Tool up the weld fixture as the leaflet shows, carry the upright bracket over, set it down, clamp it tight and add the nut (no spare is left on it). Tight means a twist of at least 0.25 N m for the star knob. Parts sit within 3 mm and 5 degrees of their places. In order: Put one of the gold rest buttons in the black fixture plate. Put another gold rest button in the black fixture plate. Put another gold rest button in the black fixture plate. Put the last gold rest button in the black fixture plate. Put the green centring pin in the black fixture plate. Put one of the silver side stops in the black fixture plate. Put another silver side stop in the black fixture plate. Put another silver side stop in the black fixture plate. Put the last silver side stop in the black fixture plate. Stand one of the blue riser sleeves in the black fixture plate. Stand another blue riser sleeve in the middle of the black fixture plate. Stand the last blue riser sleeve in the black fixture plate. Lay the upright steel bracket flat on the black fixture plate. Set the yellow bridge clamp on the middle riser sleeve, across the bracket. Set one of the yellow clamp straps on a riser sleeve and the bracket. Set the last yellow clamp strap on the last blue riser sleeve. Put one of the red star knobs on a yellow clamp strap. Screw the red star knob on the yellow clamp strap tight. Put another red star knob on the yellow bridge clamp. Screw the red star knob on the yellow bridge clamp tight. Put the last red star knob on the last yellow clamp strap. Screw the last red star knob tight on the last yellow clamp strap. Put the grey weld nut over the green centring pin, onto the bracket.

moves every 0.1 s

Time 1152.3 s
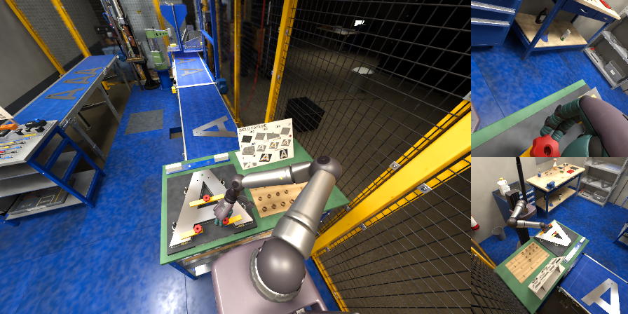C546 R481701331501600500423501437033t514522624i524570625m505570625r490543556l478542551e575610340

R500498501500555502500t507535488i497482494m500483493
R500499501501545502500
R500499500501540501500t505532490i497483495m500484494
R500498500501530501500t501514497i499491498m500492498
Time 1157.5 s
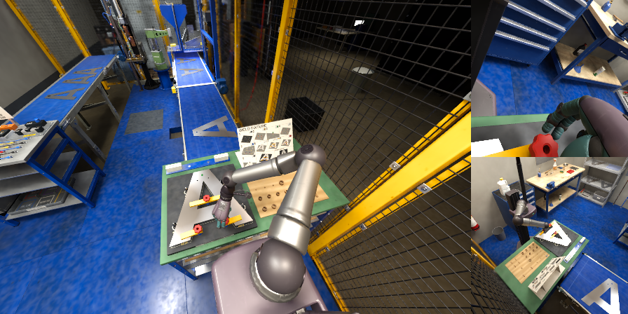C546 R481701331499600501466501406040t515520624i524575625m506575624r490540565l478540559e561602347

R501500499499490499500t501509499i500495500m500496500r500500499l501500499
Rt500498500i500500501m500500501r500500501l501499501
hold
Rt500498500i500494500l500500501
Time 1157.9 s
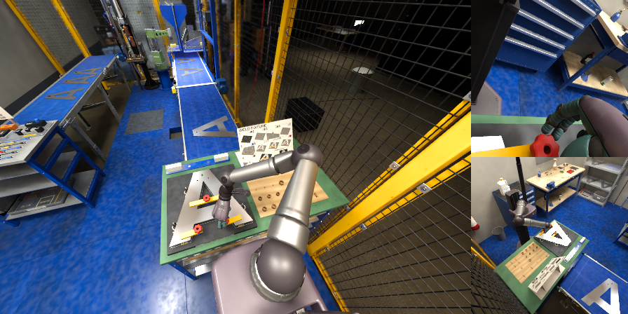C546 R481701331500600500471500404040t515520624i524575626m506575625r490540566l479539560e559603348

hold
Rt500499500i500493499
Rt500509499i499494499m500495499r500500499l500500499
Rt502524494i498487496m500488496r500500497l500500497
Rt503536488i497481494m500482494l501500497
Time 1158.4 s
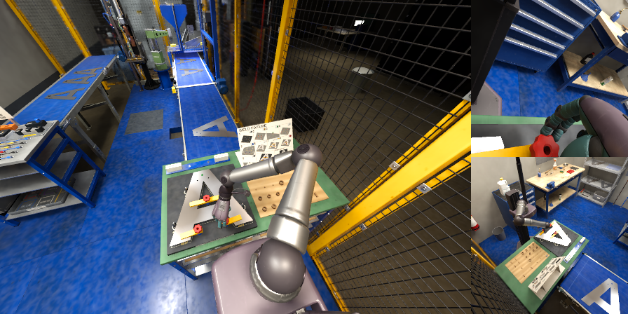C546 R481701331500600500471500404035t515522624i524570626m506572625r490540565l479539559e559603348

Rt502527492i498484495m500487496r500500497
Rr500500497l501501498
Rr500500497l501500498
Rr500500497l500500498
